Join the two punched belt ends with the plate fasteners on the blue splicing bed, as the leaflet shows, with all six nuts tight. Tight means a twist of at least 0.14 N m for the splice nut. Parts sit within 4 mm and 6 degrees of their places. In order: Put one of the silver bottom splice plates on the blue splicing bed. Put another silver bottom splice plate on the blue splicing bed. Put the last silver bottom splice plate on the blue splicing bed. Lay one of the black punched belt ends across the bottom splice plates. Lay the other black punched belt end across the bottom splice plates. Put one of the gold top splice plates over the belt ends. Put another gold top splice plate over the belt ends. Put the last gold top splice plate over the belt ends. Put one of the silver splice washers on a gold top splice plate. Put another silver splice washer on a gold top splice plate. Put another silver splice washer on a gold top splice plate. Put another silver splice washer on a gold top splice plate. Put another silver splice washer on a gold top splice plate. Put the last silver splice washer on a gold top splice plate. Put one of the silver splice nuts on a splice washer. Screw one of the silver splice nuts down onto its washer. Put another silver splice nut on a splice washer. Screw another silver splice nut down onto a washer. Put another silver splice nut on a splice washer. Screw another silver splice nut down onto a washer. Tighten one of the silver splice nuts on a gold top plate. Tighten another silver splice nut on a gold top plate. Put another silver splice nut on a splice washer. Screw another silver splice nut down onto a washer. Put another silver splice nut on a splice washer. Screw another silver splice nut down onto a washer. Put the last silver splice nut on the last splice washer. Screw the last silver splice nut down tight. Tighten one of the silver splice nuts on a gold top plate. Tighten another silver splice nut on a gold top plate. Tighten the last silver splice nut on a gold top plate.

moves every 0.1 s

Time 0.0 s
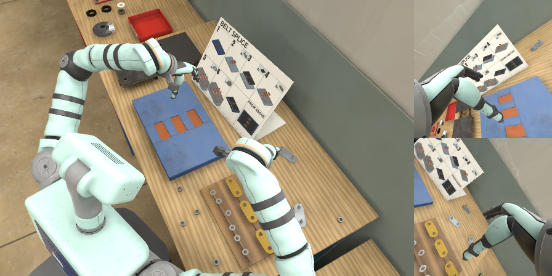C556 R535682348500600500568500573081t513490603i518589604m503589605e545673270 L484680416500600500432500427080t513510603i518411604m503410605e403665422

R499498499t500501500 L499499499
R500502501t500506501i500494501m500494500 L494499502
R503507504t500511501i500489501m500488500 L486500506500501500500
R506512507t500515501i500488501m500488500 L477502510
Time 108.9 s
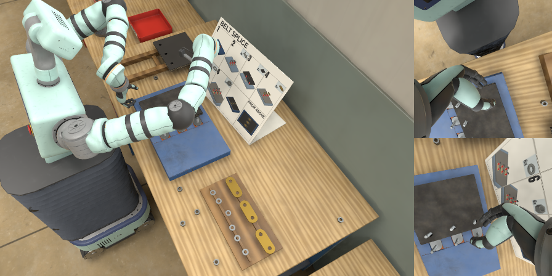C556 R487728450458565437536576554037t513515604i518564605m504564605e479686392 L430731454544564562537424553037t513485604i518436606m503436605e413673509

R489485471499472500500 L480494541501475500500
R489485475499471501500e499490481 L479494543501473501500
R489486478499471501500e497486484 L479494544500472501500
R491487483499471501500e497489488 L479494544500470501500
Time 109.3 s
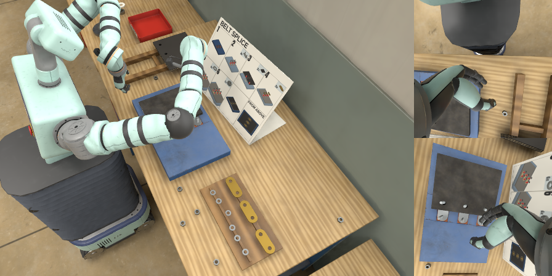C556 R483722436492565424507576564038t513514604i518564605m504565605e479682382 L420729475514565575512424563038t513486604i518435606m503435605e402667525

R493487488500470500500e497490491 L478494543501469500500
R494491492499470500500e498494495 L478496541501468500500
R495491496499471501500e499494498 L480495539500467501500
R496491500500471501500e499497500 L484496537500467501500
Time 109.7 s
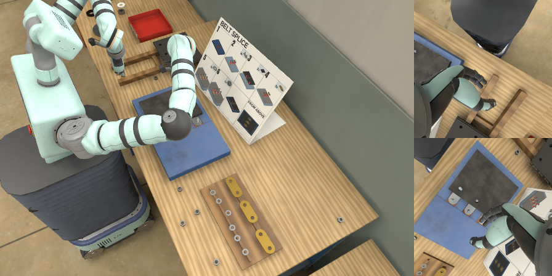C556 R482718433523564427482577562038t513514604i518564605m504565605e478677379 L410728491483564574485424563038t513486604i518435606m503435605e384663538

R497493503500471500500e500500502 L486497534501468500500
R497493506499471500500e501500504 L488496531501468500500
R496495510499471500500e502504507 L490496529501468500500
R497496514500471500500 L493497528501469500500
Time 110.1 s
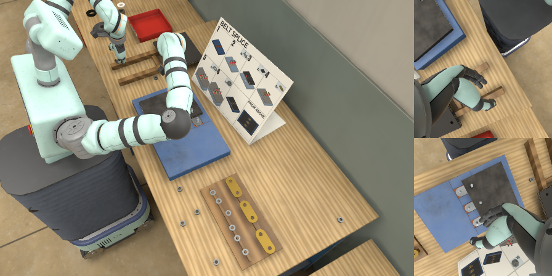C556 R482716436555564447454577544038t513514604i518564605m504565605e478678380 L403727506446564554454424545038t513486604i518435606m503435605e368664546

R498496517500471500500e502506511 L495498527500469500500
R498497520500471500500e502507514 L498498525500468500500
R497498523500471500500 L501499523501469500500
R498500526500471500500 L505501522501469500500
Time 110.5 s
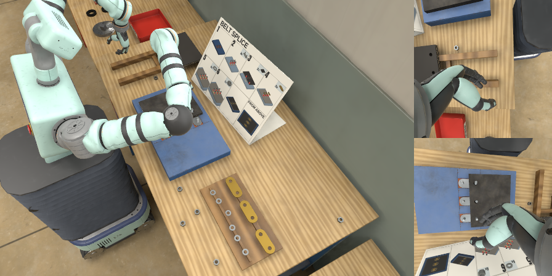C556 R482715446573564476439577519038t513514604i518564605m504565605e479681385 L402726517427564522438423519038t513486604i518435606m503435605e358665549

R498500528500471500500 L509500521501469500500
R498502529500471500500e502516519 L512501520501469500500
R497504530501471500500e501518520 L514501519500469500500
R495504531501470500500e501524523 L517501520500469500500
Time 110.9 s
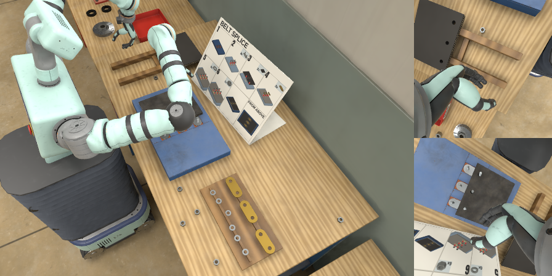C556 R482716459576565506436576494038t513514604i518564605m504565605e479688394 L406727524424564489437423491038t513486604i518435606m503435605e355667550

R494504532501470499500e499528525 L520501521501469500500
R495506533501470499500e497527525 L523502520501469500500
R495507533500471500500e495522523 L526503520501469499500
R494509532500471500500 L529504521501469499500
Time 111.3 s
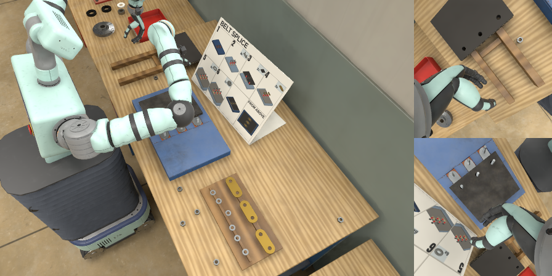C556 R479719478563565542446576463038t513514604i518564605m504565605e478698405 L418729534440563451451423460038t513486604i518435606m503435605e359668550

R493509532501470499500 L532504523501469499500
R494510531501470499500 L534505525501469500500
R495511529501471500500e489526521 L535505526501469500500e526513499
R496512528501471500500e488524520 L536505526501470499500e525518500
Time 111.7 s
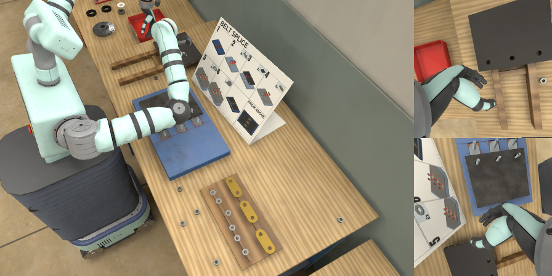C556 R476725493537565566468576443038t513514604i518564605m504565605e474709415 L434732546469563429476423441038t513486604i518435606m503435605e368671550

R496513528501471499500 L536505526501470499500e526523500
R497514526501471499500e488516514 L536505526501471499500e529526498
R498514523501472499500e482521521 L536505526501472499500e532528495
R500512519501476500500e480522522 L532505523501475499500e532528492
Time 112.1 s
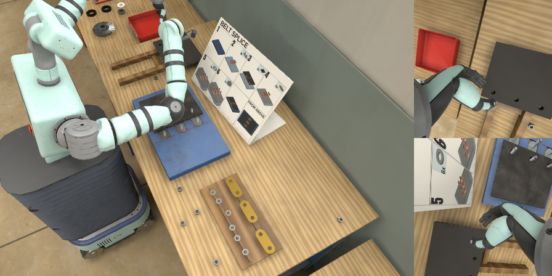C556 R473731506505565576495576435038t513514604i518564605m504565605e467718424 L451734558503564423504423436038t513486604i518435606m503435605e380681549

R500512514501480500500e488509514 L526505520501479499500e531526490
R500508510501484499500e496499506 L520503514501484499500e528522488
R500505506501488499500e498496504 L515502509501489500500e526519487
R500502503501493500500e499497503 L508501503501494500500
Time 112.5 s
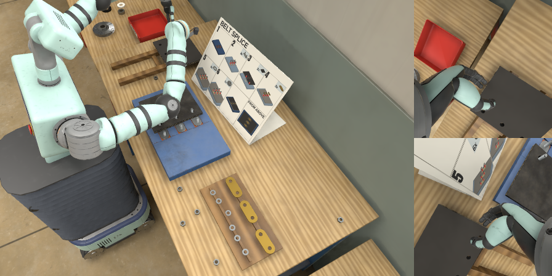C556 R473736511487565575511576436038t513514604i518564605m504565605e464719428 L461736566521564426519423439038t513486604i518435606m503435605e391690545

hold
hold
hold
hold
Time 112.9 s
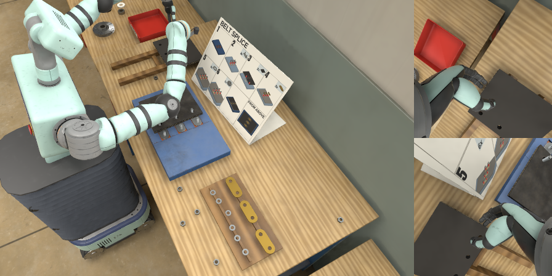C556 R473736512484564575513576437038t513514604i518564605m504565605e464718428 L462737567524564427521423439038t513486604i518435606m503435605e392691544

hold
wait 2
R500498497 L498498496
R500497496 L498498495
R500497496
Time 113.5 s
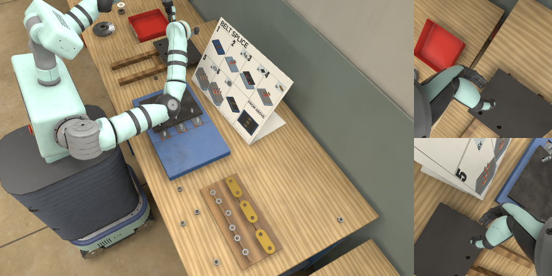C556 R473736512484564575513576437038t513514604i518564605m504565605e465718427 L462737567524564427521424439038t513486604i518435606m503435605e391690544

R500498497
hold
L498498497
R499500499 L498500497
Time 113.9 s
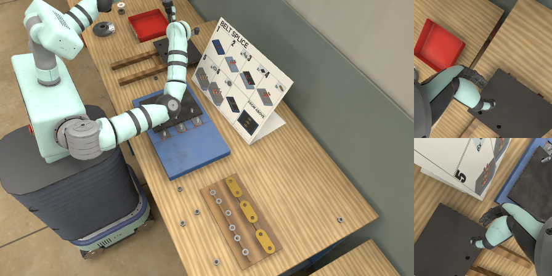C556 R474736511484564575513576437038t513514604i518564605m504565605e465718427 L462737566524564427521423439038t513486604i518435606m503435605e391690545

R498505499 L497505498
R498511499 L496510498500499500500
R498514499 L496514498e499514503
R497515499 L496515498e499518503
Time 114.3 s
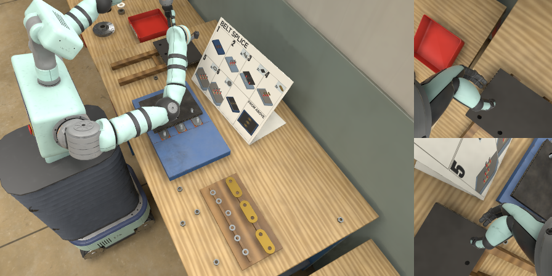C556 R473742512484564575513576437038t513514604i518564605m504565605e464722427 L461742566524564427521423439038t513486604i518435606m503435605e389693546

R497514499 L496515498e500516502
R498513499 L497513498e501514501
R498510498 L497510498e502512500
R499509498 L497508498e502510499
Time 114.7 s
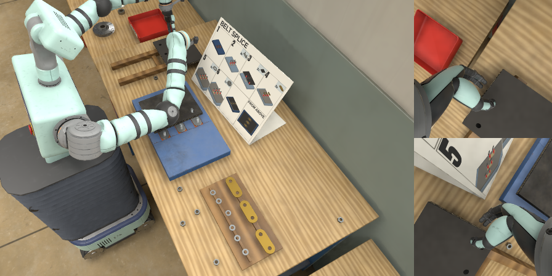C556 R472748512484564575513576437038t513514604i518564605m504565605e463727426 L461749567524564427521423439038t513486604i518435606m503435605e387698548

R499506499 L497505498
R498504499 L497504498
hold
hold
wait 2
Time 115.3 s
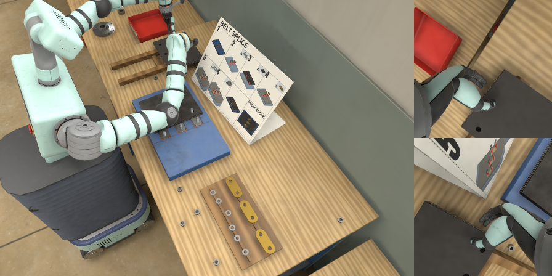C556 R472750512484564575513577437038t513514604i518564605m504565605e462728426 L460751567524564427521423439038t513486604i518435606m503435605e387700548

hold
L499498499
hold
hold
R499498500 L500498496
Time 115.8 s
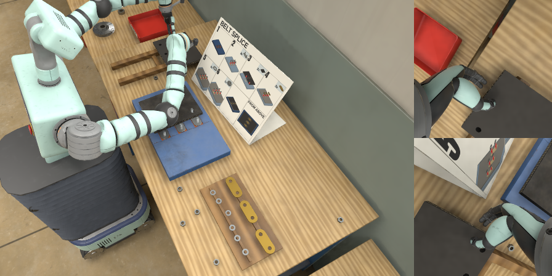C556 R472750512484564575513576437038t513514604i518564605m504565605e462728426 L460751567524564427521423439038t513486604i518435606m503435605e387700548

R498499502 L501498494
R497499504 L502499493
R497499504 L503500492
R498499503 L502500492
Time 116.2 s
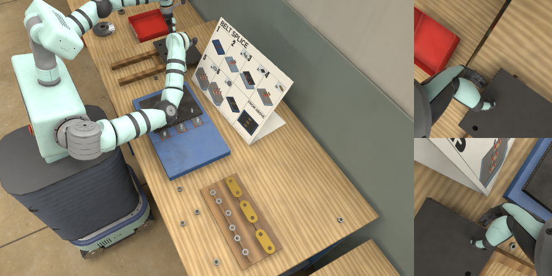C556 R471751514484565575513576437038t513514604i518564605m504565605e461727428 L462751565524564427521423439038t513486604i518435606m503435605e388700548

R498498503 L501499493
R498498501
hold
hold
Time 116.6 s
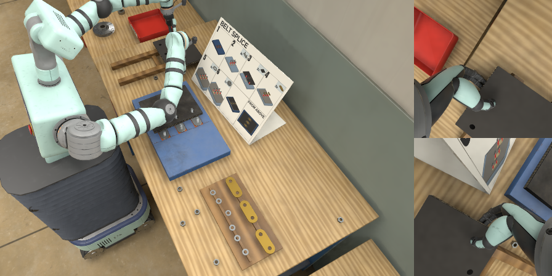C556 R471751515484564575513576437038t513514604i518564605m504565605e460727429 L462751564524564427521423439038t513486604i518435606m503435605e388700548

hold
Rt500505500i500496500m500496500 Lt500495500i500506500m500505500
hold
Rt500505500i500496500m500496500 Lt500495500i500506500m500505500
Rt500504500i500496500m500496500 Lt500496500i500506500m500505500
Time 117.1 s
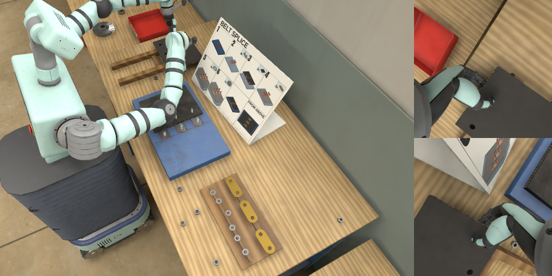C556 R471751515484564575513576437030t513518604i518561605m504561605e460727429 L462751564524564427521423439028t513481604i518441606m503440605e388700548

Rt500503500i500496500m500496500 Lt500497500i500506500m500505500
Rt500503500i500496500m500496500 Lt500497500i500506500m500505500
Rt500503500i500496500m500496500 Lt500497500i500506500m500505500
Rt500503500i500496500m500496500 Lt500497500i500506500m500505500
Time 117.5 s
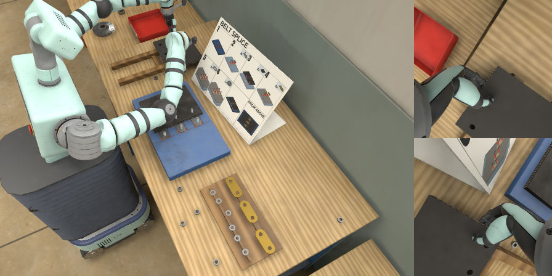C556 R471751515484564575513576437021t513522604i518555605m504556605e460727429 L462751564524564427521423439018t513478604i518447606m503446605e388700548

Rt500503500i500496500m500496500 Lt500496500i500501499m500505500
Rt500503500i500496500m500496500 Lt500501500m500505500
Rt500503500i500501500m500496500 Lm500506500
Rt500499500i500499500m499500500 Lt500495499i499507499m500502499
Rt500505499i500496499m500499499 Lt501488497i499511497m500503497
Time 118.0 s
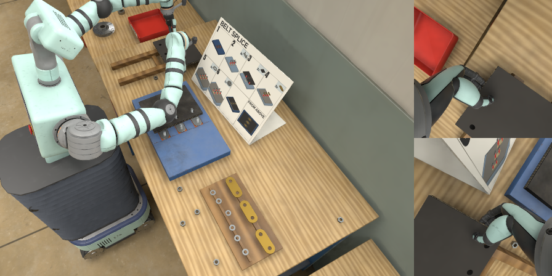C556 R471751515484564575513577437017t513524604i518554605m503553606e460727429 L462751564524564427521423439016t513478604i518448605m503450606e388700548

Rt501511496i500491497m500497498 Lt501483495i499513496m500505496
Rt501515495i499489496m501495497
Rm500495498
Rm500494498
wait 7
R498496498 L499495498
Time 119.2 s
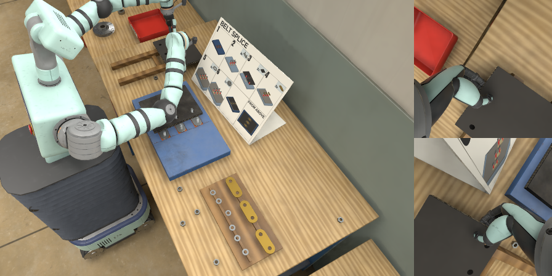C556 R471751516484564575513577437013t513527603i517552605m503552605e460727429 L462751564524564427521423440012t513475604i518450605m503450605e388700548

R498493498 L499493498
R499490497 L499490497
R500489497 L499488497
R500487497 L499487498
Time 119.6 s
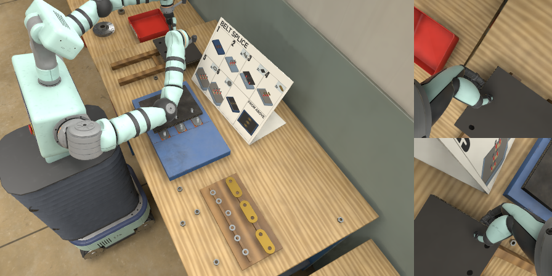C556 R471748515484564575513577437013t513527603i517552605m503552605e461726429 L463748563525564427521423440012t513475604i518450605m503450605e388699548

R499485497 L498485498
R499484497499500499500 L498483498i499512496m501504499
R499483497 L498483498
R499483498 L498484497
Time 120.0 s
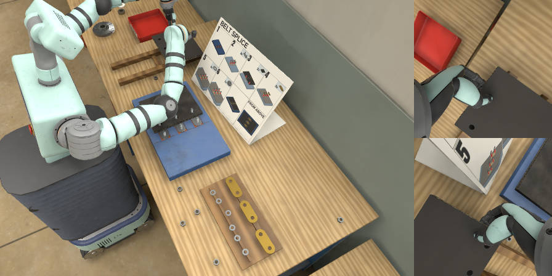C556 R471742515484565575513576437013t513527603i517552605m503552605e462722430 L462743563524564427521423440012t513475604i517450605m503450605e388696548

R499485498 L498484497
R499486498 L498486498
R500487498 L498488498501500500500
R500490498 L499489497
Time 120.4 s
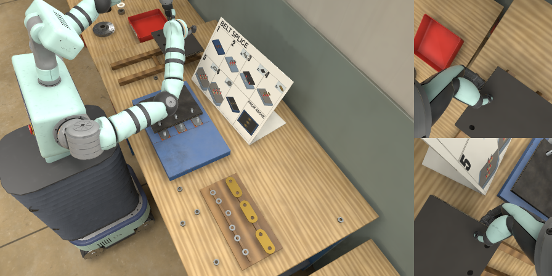C556 R471737515484565575513576437013t513527603i517552605m503552605e462718431 L462737563525564427521423440012t513475604i517450605m504450605e388693547

R499491498 L499491497
L499494497
hold
hold
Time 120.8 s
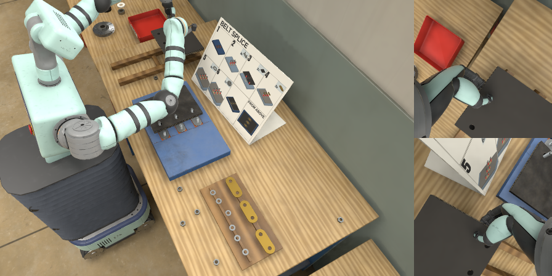C556 R471735515484565575513576437012t513528603i517552605m503552605e462717431 L462736563525564427521423440012t513475604i517450605m504450605e388693547

R498497497 L497498497
R497497497 L496497497
R495497496500501500500 L495497496
R493497495t500511497i500490497 L493498495
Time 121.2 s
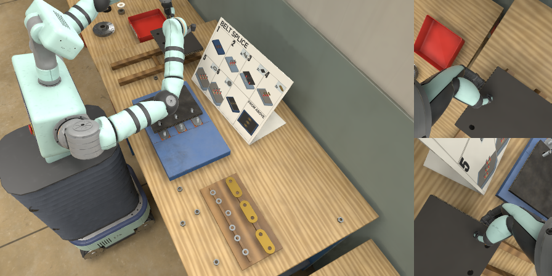C556 R470735515485564575513577437012t513528603i517552605m503552605e463717430 L461736563525564427521423440012t513475604i517450605m504450605e386692548

R491497494e503498496 L492498494501501500500
R489498492499501500500e505496494 L491497493
R486498491499502500500e504499495 L490497493501502500500
R484497491499503500500e503501496 L489497492501503500500
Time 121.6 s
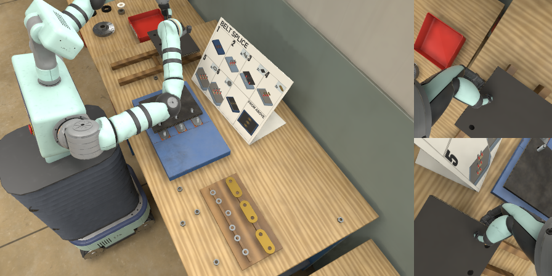C556 R465735512486564575512577437013t513527604i517552605m503552605e465717427 L458736561523564427520423439012t513475604i517450605m504450606e381692551

R482498490499503500500e502501496 L489497491500504500500
R481497489500504500500e503501495 L489497490500504500500i500513495
R480497488500505500500e503500495 L489497488501505500500
R479498488499506500500e503499496 L489498488501506501500
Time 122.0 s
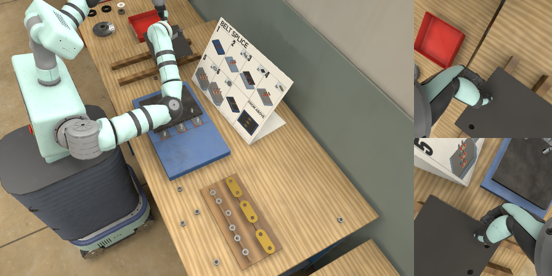C556 R457735508492564576508577436012t513528603i517553605m503552605e467717424 L453736557519564426516423438012t512475604i517450605m504450606e376691553

R479498488499507500500e502497497 L491497489501507501500
R479499488499507501500e502496498 L493497489500508500500
R479497488499508501500 L494497488500509500500
R479497488499509500500 L495498488501509500500
